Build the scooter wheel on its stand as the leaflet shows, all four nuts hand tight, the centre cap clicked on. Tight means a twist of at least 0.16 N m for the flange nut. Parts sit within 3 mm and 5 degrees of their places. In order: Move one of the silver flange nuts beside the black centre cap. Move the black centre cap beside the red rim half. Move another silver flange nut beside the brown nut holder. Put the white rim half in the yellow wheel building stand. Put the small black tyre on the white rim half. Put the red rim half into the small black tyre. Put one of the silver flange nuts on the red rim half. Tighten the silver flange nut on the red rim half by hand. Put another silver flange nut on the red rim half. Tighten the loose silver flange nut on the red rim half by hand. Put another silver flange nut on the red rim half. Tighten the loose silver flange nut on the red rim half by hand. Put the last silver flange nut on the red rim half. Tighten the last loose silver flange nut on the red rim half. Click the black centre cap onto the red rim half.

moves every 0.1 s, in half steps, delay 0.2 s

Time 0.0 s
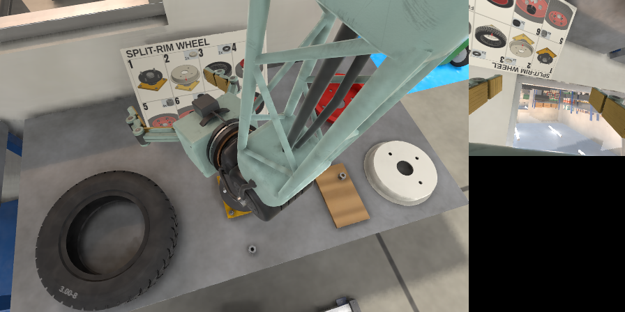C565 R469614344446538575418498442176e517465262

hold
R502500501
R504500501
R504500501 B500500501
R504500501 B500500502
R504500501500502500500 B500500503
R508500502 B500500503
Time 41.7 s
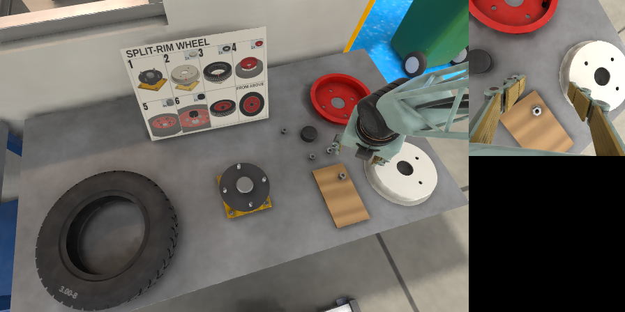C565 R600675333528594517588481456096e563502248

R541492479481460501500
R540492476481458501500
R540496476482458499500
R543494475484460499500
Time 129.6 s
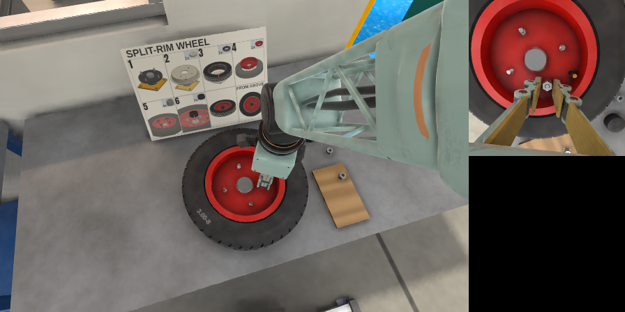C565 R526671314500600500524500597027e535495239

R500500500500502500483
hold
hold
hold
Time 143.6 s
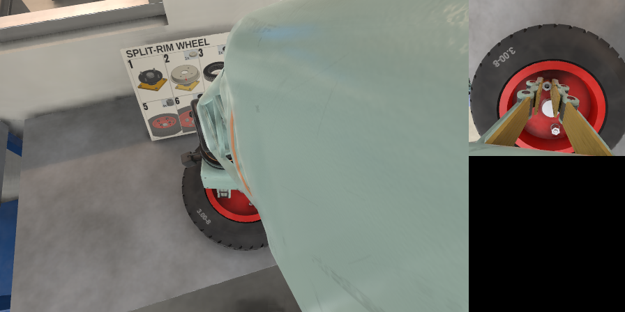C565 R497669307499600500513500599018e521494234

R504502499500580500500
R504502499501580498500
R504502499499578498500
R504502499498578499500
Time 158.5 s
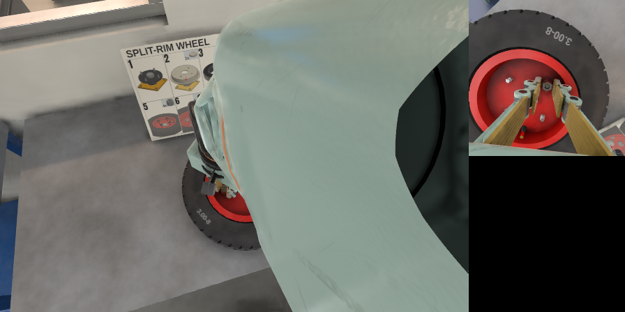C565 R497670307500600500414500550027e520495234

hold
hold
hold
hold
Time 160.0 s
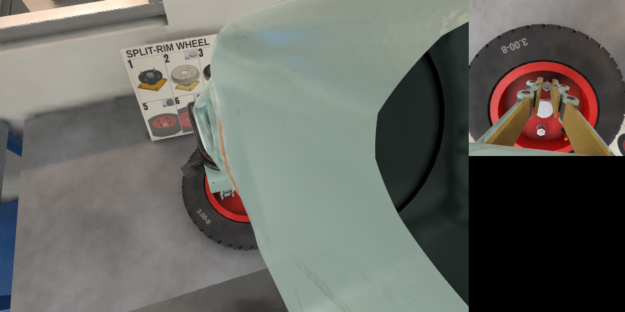C565 R497670307500600500484500599018e520495234

R500500500499580502500
R500500500500580500500
R500500500500580500500
R500500500500580500500
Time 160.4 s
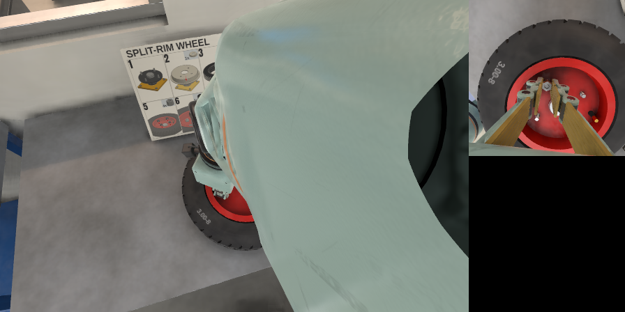C565 R497670307500600500545500589018e520495234

R500500500500580500500
R500500500500580500500
R500500500500580500500
R500500500500580500500
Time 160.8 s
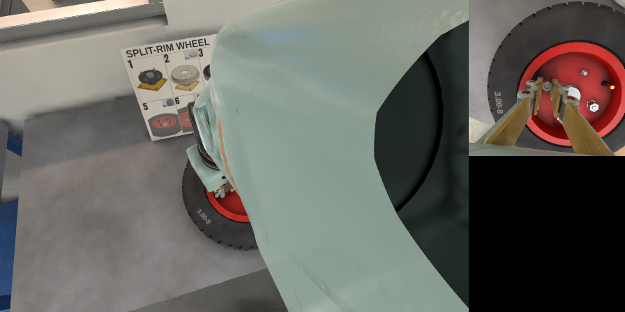C565 R497670307500600500588500547018e520495234

R502500501500580500500
R502500501499580502500
R500500500500580500500
R500500500500580500500
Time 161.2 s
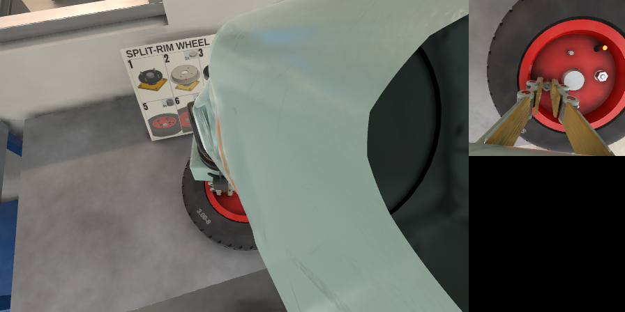C565 R497670307500600500599500487018e520495235

R500500500500580500500
R502500501500580500500
R502500501500580500500
R502500501500580500500
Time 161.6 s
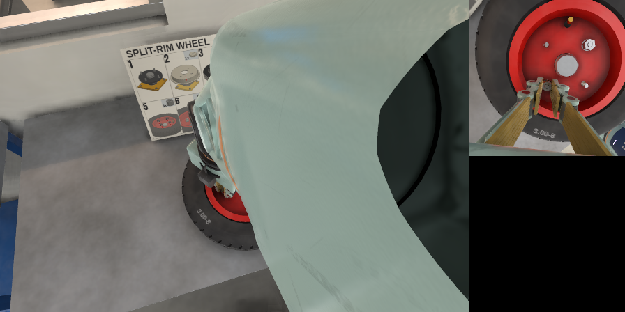C565 R497670307500600500573500432018e520495235

R502500499500582500500
R502500499500580500500
R502500499500580500500
R502500499501580498500
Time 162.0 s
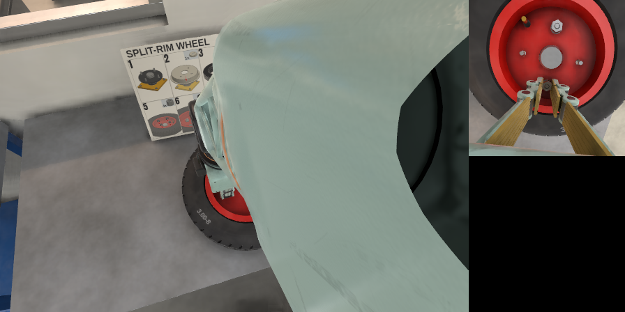C565 R497670307500600500520500402018e520495235

R502500499501580498500
R502500499498580499500
R502500499499580502500
R502500499500580500500
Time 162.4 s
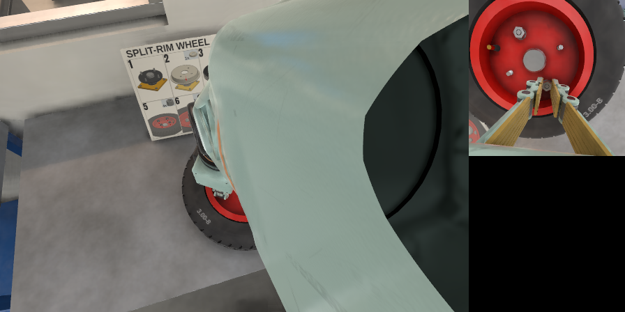C565 R497670307500600501459501409018e520495234

R502500499500570500514
R501500498499538498508
R500500500
R498502501498500499500
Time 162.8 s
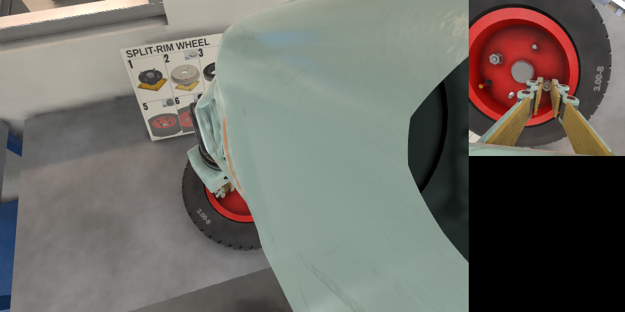C565 R497670307499600501415500447021e521495234

hold
R500500500
R500498500500490500500
R500500500502458501500
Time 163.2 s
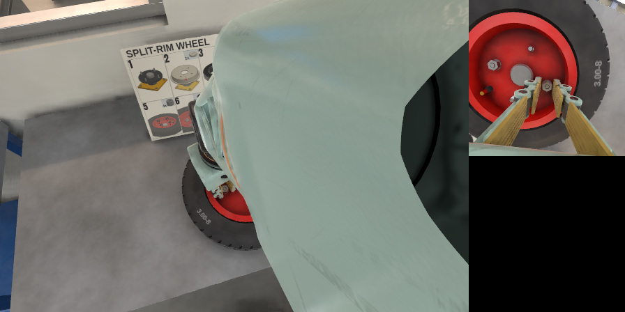C565 R497670307500600500413500451027e520495235

R500500500500430500500
R501500498500420500500
R500500500500420500500
R500500500500420500500
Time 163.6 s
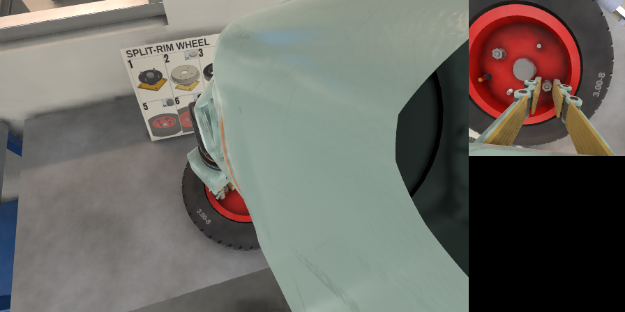C565 R497670307500600500431500428027e520495235

R500500500500420500500
R500500500500420500500
R500500500500420500500
R500500500500420500500
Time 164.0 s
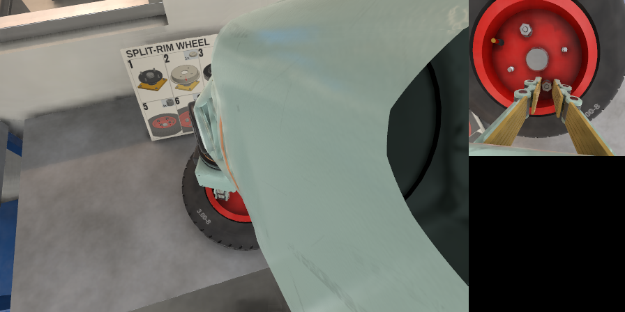C565 R497670307500600500486500401027e520495235

R500500500500420500500
R500500500500420500500
R500502500500420500500
R500500500500420500500
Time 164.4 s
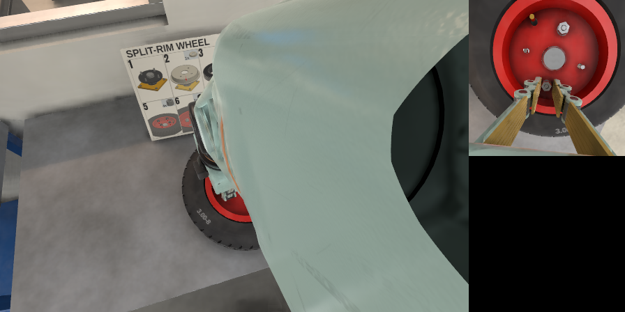C565 R497670307500600500546500411027e520495234

R500500500500420500500
R500500500500420500500
R500500500500420500500
R500500500500420500500
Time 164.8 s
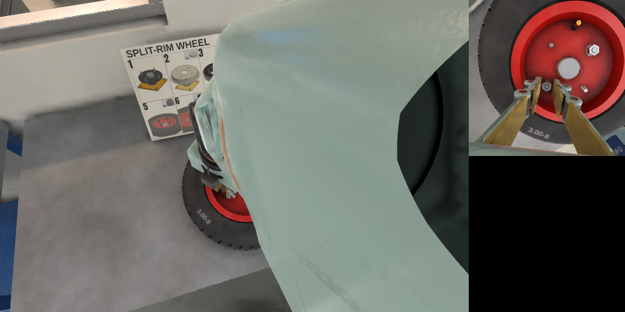C565 R497670307500600500589500454027e520495235

R500500500500420500500
R500500500500420500500
R500500500500420500500
R500500500501420498500
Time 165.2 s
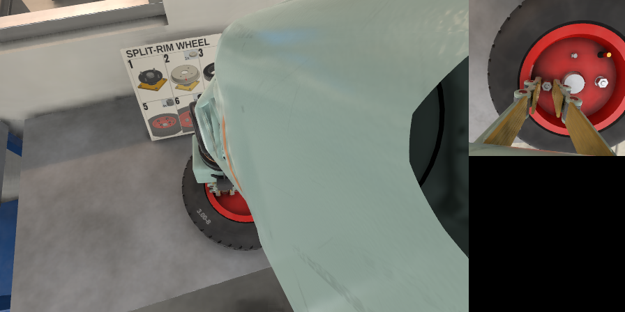C565 R497670307500600500599500514027e520495235

R500500500501420498500
R500500500500420500500
R502500501500420500500
R500500500500420500500
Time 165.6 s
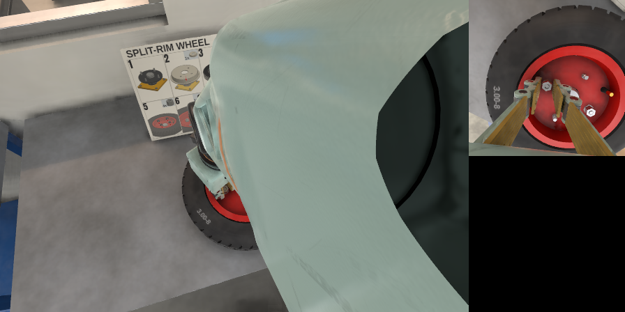C565 R497670307500600500572500569027e520495235

R500500500500420500500
R500500500500420500500
R500500500500420500500
R500500500500420500500
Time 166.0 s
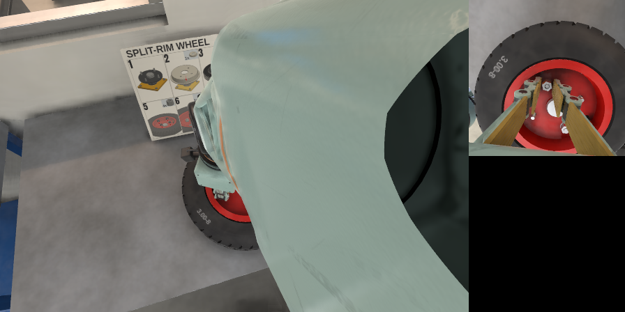C565 R497670307500600500519500598027e520495235

R500500500500420500500
R500500500500420500500
R500500500500420500500
R500500500500420500500
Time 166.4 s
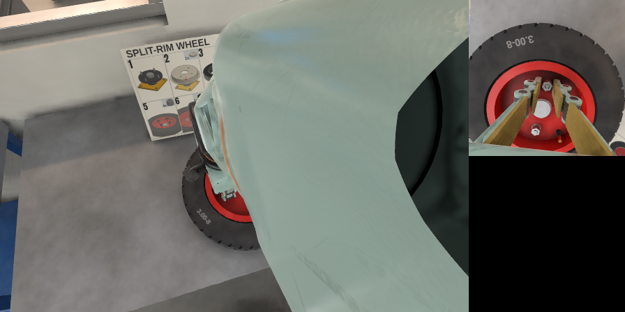C565 R497670307500600500458500591027e520495235

R500500500500436500500
R500500500500468500500
hold
hold
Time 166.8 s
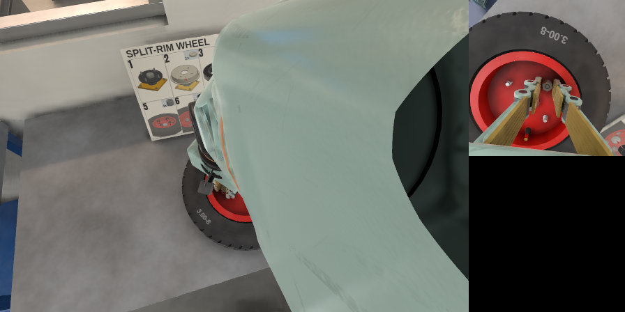C565 R497670307500600500416500554027e520495235

R500500500500502500483
hold
hold
hold
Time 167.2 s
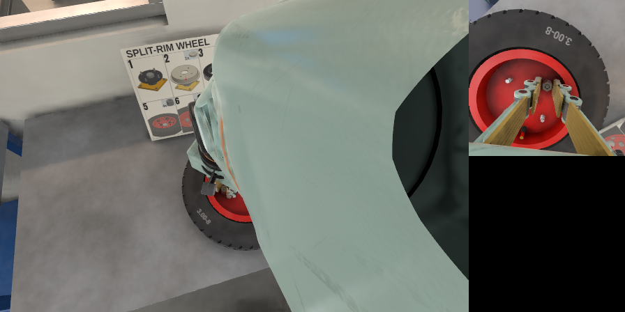C565 R497670307500600500414500551027e520495235

hold
hold
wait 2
R501500498500534500500
R501500498500568500500
